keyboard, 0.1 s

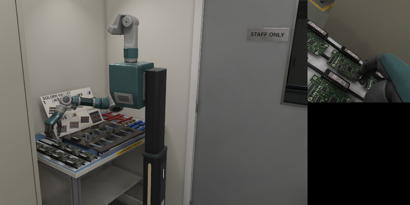R -581 600 1453, 1 100 -1, -55 0 -83, 35, tips 15 22 124, 24 72 125, 7 72 125, -10 39 64, -22 39 59. Base. Camera 669, 1 26 97, 100 -2 0

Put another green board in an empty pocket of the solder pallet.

> a23 s7 x1
